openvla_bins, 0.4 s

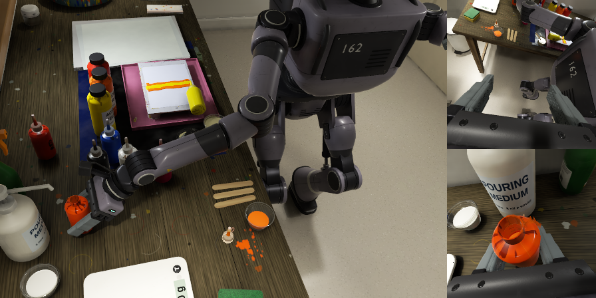R -341 161 878, -79 58 21, -36 -71 61, 52. L 542 -208 879, -79 46 40, -19 -81 55, 94. Camera 826, 9 -67 -74

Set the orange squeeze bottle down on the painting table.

127 131 131 128 128 128 114 128 128 128 128 128 128 255
